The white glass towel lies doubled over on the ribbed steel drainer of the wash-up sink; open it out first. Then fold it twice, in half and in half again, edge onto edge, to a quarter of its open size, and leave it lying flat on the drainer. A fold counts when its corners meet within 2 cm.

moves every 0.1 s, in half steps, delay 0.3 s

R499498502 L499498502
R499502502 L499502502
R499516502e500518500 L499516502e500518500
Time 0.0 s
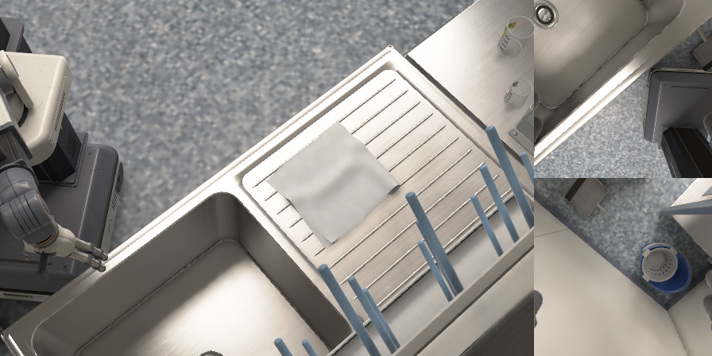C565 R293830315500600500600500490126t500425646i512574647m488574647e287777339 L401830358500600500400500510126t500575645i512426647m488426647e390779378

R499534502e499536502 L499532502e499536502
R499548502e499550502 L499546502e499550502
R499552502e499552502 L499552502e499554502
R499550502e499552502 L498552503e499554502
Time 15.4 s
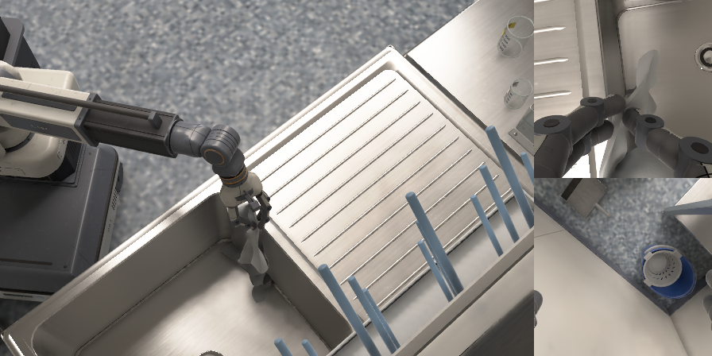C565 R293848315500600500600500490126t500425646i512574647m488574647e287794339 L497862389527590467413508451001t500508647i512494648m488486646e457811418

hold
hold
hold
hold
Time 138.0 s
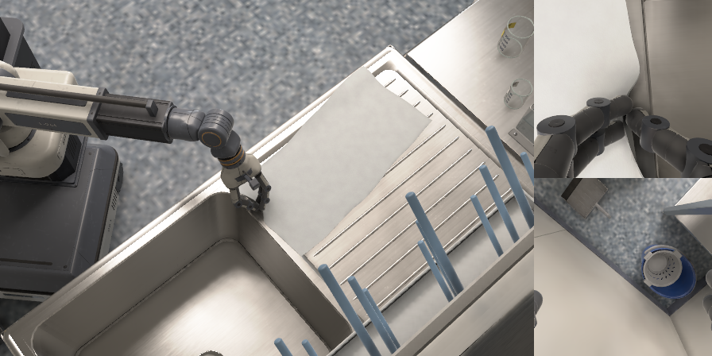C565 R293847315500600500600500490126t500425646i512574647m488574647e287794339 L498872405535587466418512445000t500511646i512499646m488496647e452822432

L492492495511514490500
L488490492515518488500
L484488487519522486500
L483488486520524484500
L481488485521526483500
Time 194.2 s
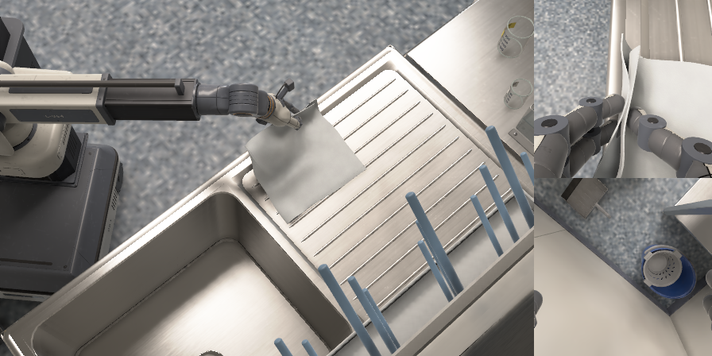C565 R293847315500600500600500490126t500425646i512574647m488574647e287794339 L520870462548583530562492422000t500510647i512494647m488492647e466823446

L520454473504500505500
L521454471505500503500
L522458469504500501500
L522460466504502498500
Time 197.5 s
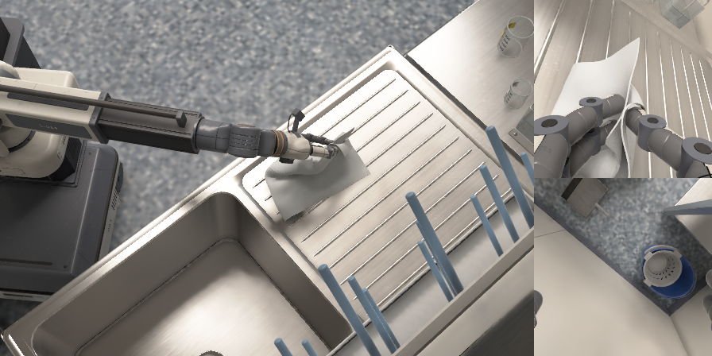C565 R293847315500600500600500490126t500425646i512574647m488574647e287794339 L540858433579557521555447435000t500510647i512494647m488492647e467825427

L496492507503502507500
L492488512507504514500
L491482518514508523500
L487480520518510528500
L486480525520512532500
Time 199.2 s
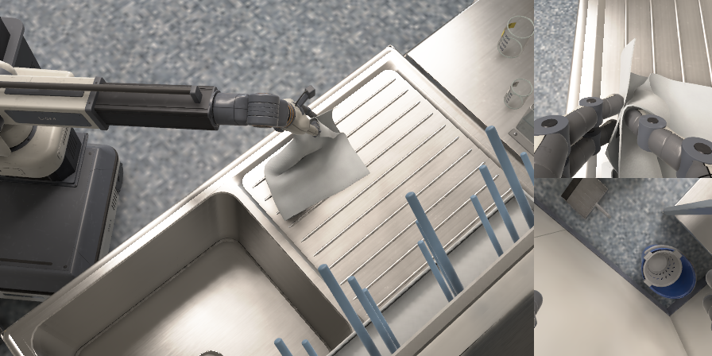C565 R293847315500600500600500490126t500425646i512574647m488574647e287794339 L529855450545582535561500421000t500510647i512494647m488492647e477810434

L476540530495500497500
L478538526495500497500
L481532526495500497500
L484522521
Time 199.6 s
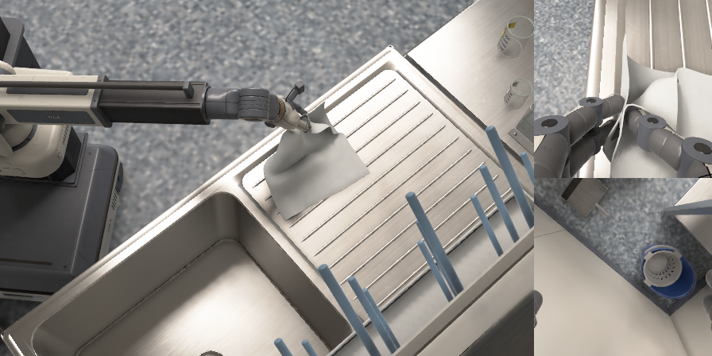C565 R293847315500600500600500490126t500425646i512574647m488574647e287794339 L524864457545583532562496422000t500510647i512494647m488492647e471817441

L489514514498500499500
L494506506
hold
hold
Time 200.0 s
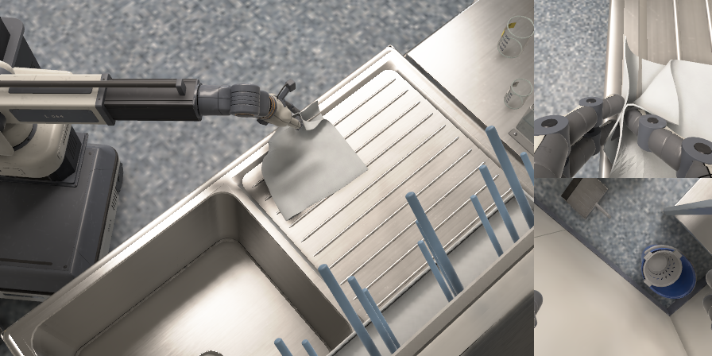C565 R293847315500600500600500490126t500425646i512574647m488574647e287794339 L520871462547583530562493422000t500510647i512494648m488493647e466823446

hold
L501498498496500502500
L505496496493500507500t500493497i500504497m500504498
L507496497490502512500t500500498i500497498m500497499
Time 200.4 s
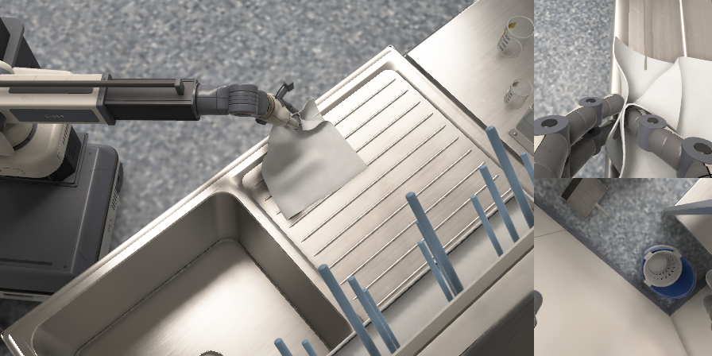C565 R293847315500600500600500490126t500425646i512574647m488574647e287794339 L520872462547583529562492422000t500510647i512493648m488493647e466824447

L504498501489502514500t500505499i500493499m500493500
L505498503489502514500t500506499i500493499
L507496504490500512500t500506500i500494500m500495500
L508496505493500507500t500503500i500497500
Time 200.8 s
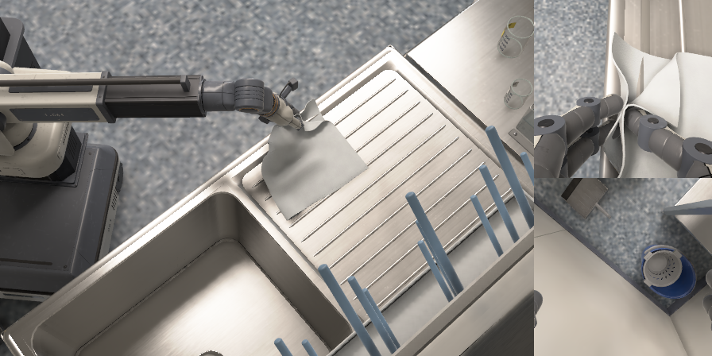C565 R293847315500600500600500490126t500425646i512574647m488574647e287794339 L521872461542587525562492422002t500510646i512491647m488491647e469822448

L510496511495500504500
L511496512
L513496513
L513498513
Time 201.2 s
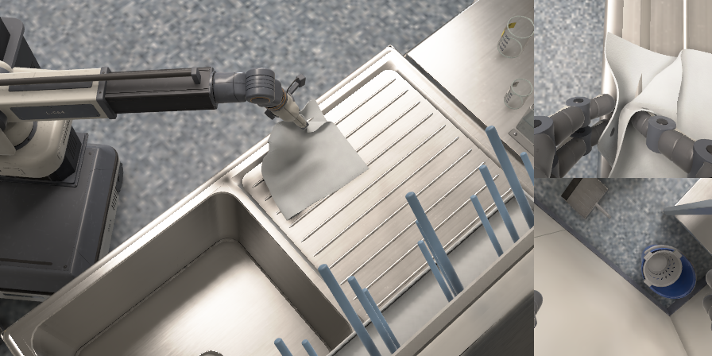C565 R293847315500600500600500490126t500425646i512574647m488574647e287794339 L522872462536591519562492422013t500516645i512485646m488486647e475820452

L513498513
L513496513
L511496512
L510496511
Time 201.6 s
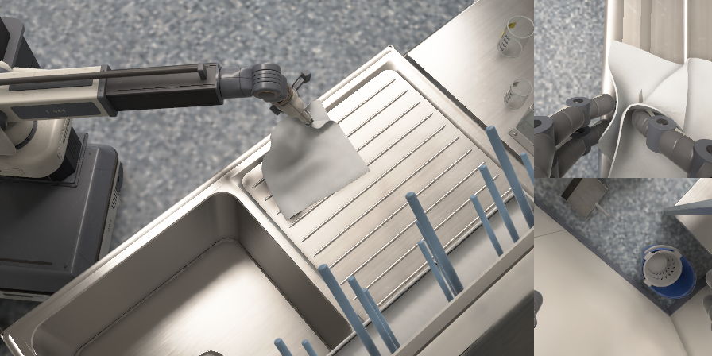C565 R293847315500600500600500490126t500425646i512574647m488574647e287794339 L525872465535592518562492422013t500516645i512485646m488485647e478819455

L506498509
hold
L499496502
hold
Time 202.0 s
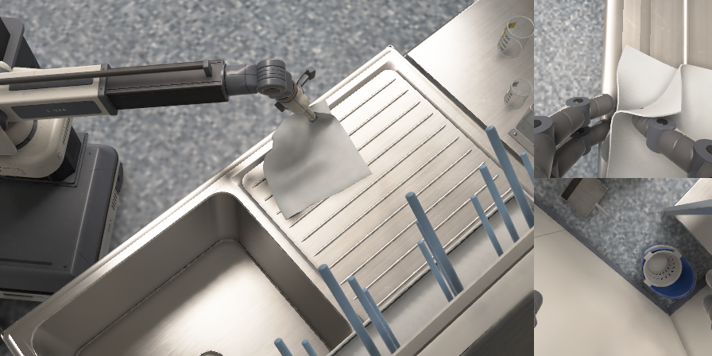C565 R293847315500600500600500490126t500425646i512574647m488574647e287794339 L528872467535592518562492422013t500516645i512485646m488485647e481819456

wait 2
L497498501500502500500
L500498500501506503500
L504496501501508503500
L508496498501512506500
L509496497501516506500
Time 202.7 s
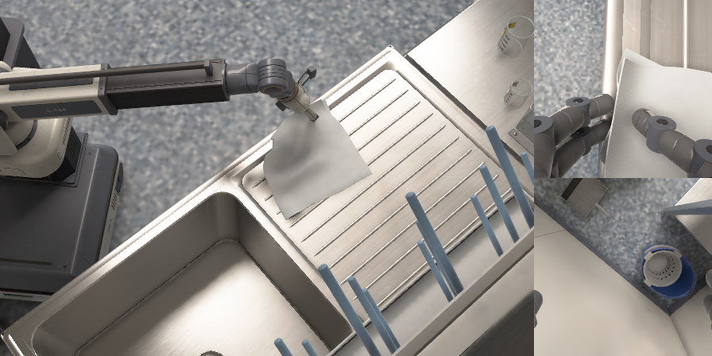C565 R293847315500600500600500490126t500425646i512574647m488574647e287794339 L528872467535592518562492422013t500516645i512485646m488485647e481819457

L509498497501512506500
L506498499502508504500
hold
L500496500
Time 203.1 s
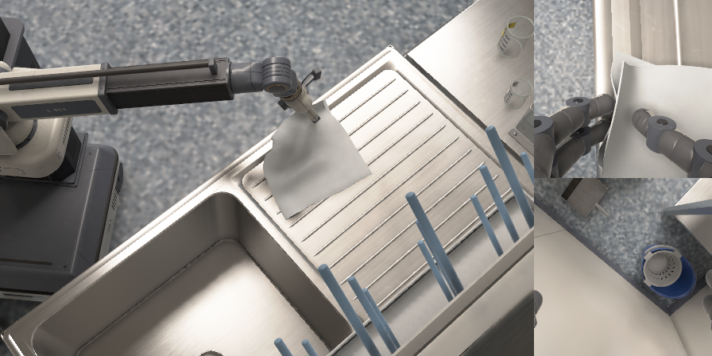C565 R293847315500600500600500490126t500425646i512574647m488574647e287794339 L530872467533593516555494417013t500516645i512485646m488485647e484819457

hold
hold
hold
Lt500498500i500502500m500502500
L497496501502500501500t500495500i500504500m500505500
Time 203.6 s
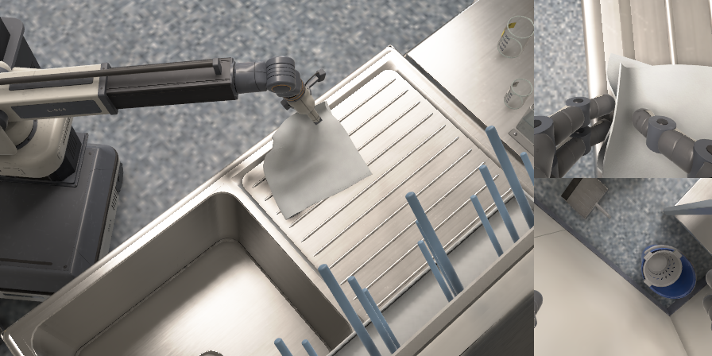C565 R293847315500600500600500490126t500425646i512574647m488574647e287794339 L531872466532593516553496415013t500516645i512485646m488485647e486819457

L496496502
Lt500495500i500504500m500505500
L497498505t500495500i500504500m500505500
Lt500495500i500504500m500505500
Lt500495500i500505500m500505500
Lt500494500i500505500m500506500
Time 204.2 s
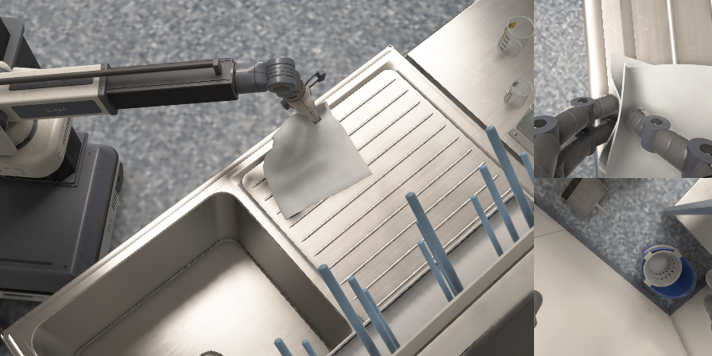C565 R293847315500600500600500490126t500425646i512574647m488574647e287794339 L531872466532593517553497415005t500511645i512489646m488490647e486818457

Lt500498499i500506499m500507499
Li500508499m500508499
Li500509498m500504498
Lt500495498i500506499m500504498
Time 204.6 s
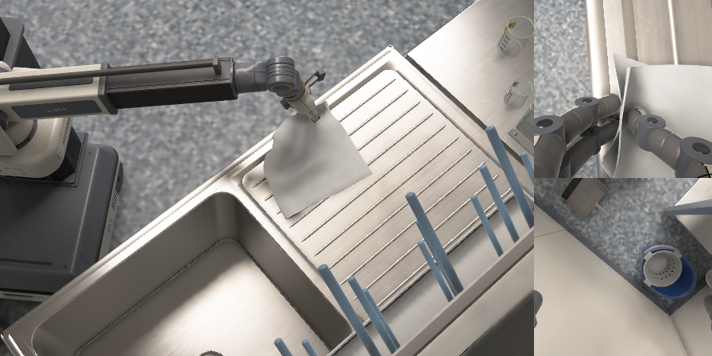C565 R293847315500600500600500490126t500425646i512574647m488574647e287794339 L531872467532593517553497415001t500509647i512491648m488492648e486818457

Lt500491497i500504497m500506497
Lt500488495i500506496m500509496
hold
hold
L500496500
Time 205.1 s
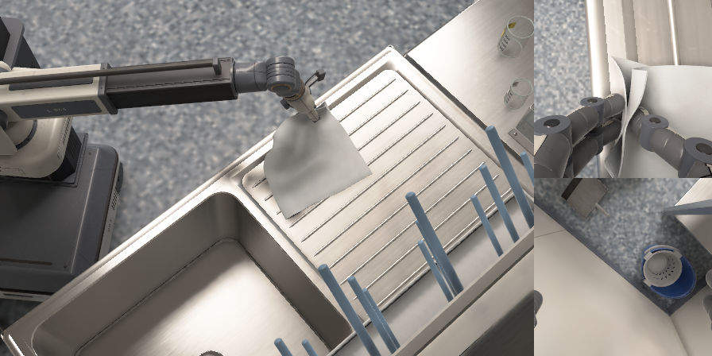C565 R293847315500600500600500490126t500425646i512574647m488574647e287794339 L531872467532593517553497415001t500512647i512494648m488494648e486818457

L502490494499500497500
L505482484502500494500
L508470477502502489500
L510462470503502488500
L511456469504500486500
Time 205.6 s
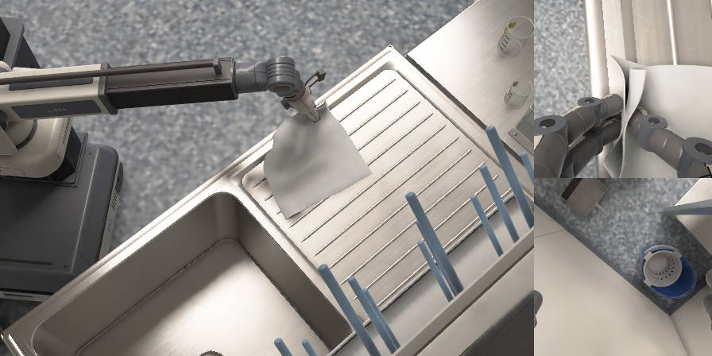C565 R293847315500600500600500490126t500425646i512574647m488574647e287794339 L531872467532593517553497415000t500511647i512493647m488494648e486818457

L514454468504500486500
L514454471504500486500
L515456469505502484500
L515460467506502483500
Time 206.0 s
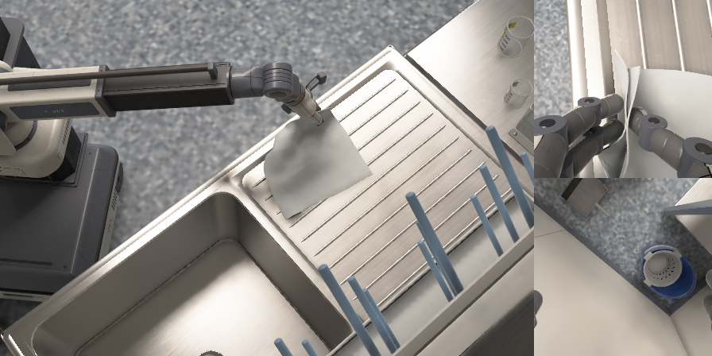C565 R293847315500600500600500490126t500425646i512574647m488574647e287794339 L533866461539591518552495414000t500511647i512493647m488494648e484814451

L516462465505500482500
L518468462505500482500
L520476458506500480500
L521490456505500482500
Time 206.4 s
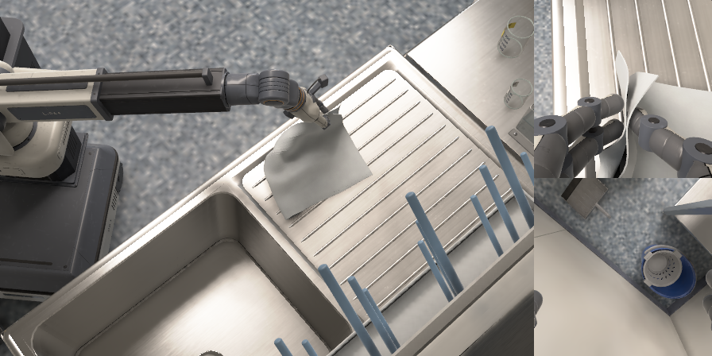C565 R293847315500600500600500490126t500425646i512574647m488574647e287794339 L537857454549584521550492414000t500511647i512493647m488494648e482810444

L521502456502500482500
L520514458500500486500
L518522462499500487500
L514522471498502489500
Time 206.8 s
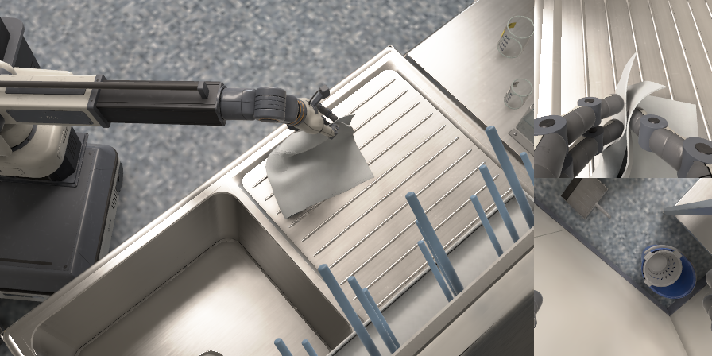C565 R293847315500600500600500490126t500425646i512574647m488574647e287794339 L542852445560576524549489414000t500511647i512493647m488494648e481810435

L509516482498502492500
L504508491
L501500496499500497500
hold
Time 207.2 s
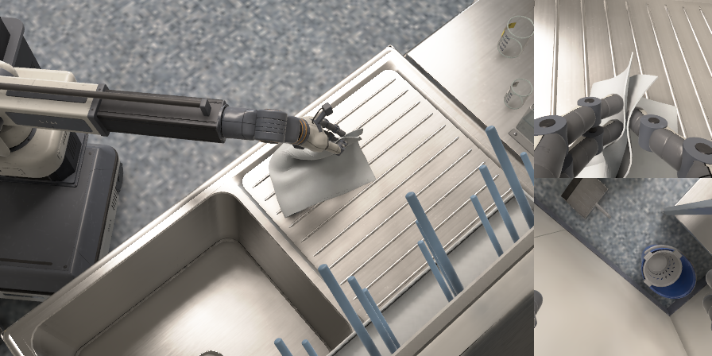C565 R293847315500600500600500490126t500425646i512574647m488574647e287794339 L546856438566571524548485414000t500511647i512493647m488494648e481817429

hold
hold
hold
hold
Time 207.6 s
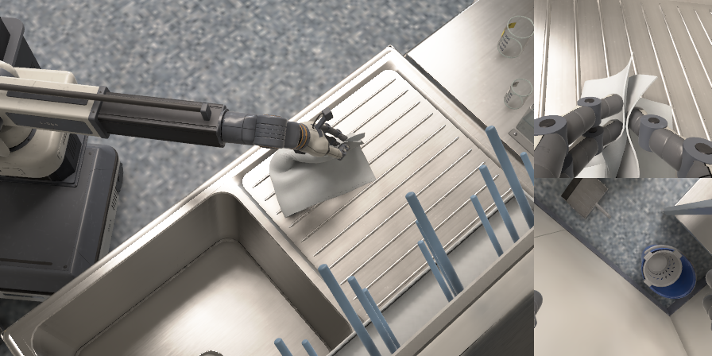C565 R293847315500600500600500490126t500425646i512574647m488574647e287794339 L547858436568569523547483414000t500511647i512493647m488494648e481819428

L498496503
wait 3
L501502496501500498500
L505510489
L510520480501502496500
L514526475500504493500
L516528472498504492500
L516526472498502492500
